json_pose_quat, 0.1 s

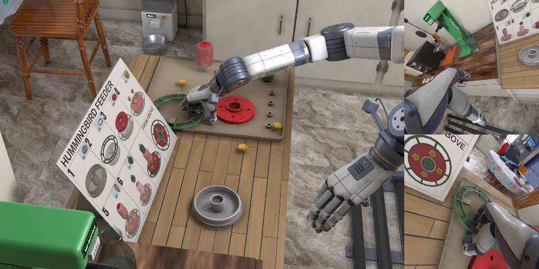R 512 -602 10, 0 -1 -100, 70 -72 0, 24, tips 17 20 107, 16 74 108, 6 43 75, -10 40 66, -22 39 59. L 457 47 272, 0 0 -100, -100 0 0, 96, tips 15 12 123, 21 -106 124, 4 -106 125, -13 -107 122, -28 -104 102. Base. Camera 958 630 1099, -26 -70 -66, -94 35 0
{"right": {"position": [0.512, -0.602, 0.010], "rotation": [0.002, 0.926, 0.377, -0.003], "gripper": 0.024, "thumb": [0.017, 0.020, 0.107], "index": [0.016, 0.074, 0.108], "middle": [0.006, 0.043, 0.075], "ring": [-0.010, 0.040, 0.066], "little": [-0.022, 0.039, 0.059]}, "left": {"position": [0.457, 0.047, 0.272], "rotation": [0.000, -0.707, 0.707, 0.000], "gripper": 0.096, "thumb": [0.015, 0.012, 0.123], "index": [0.021, -0.106, 0.124], "middle": [0.004, -0.106, 0.125], "ring": [-0.013, -0.107, 0.122], "little": [-0.028, -0.104, 0.102]}, "base": [0.000, 0.000, 0.000]}

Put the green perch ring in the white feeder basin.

{"right": {"gripper": 0.021, "thumb": [0.017, 0.025, 0.107], "index": [0.017, 0.069, 0.108], "middle": [0.006, 0.044, 0.074], "little": [-0.021, 0.039, 0.059]}}
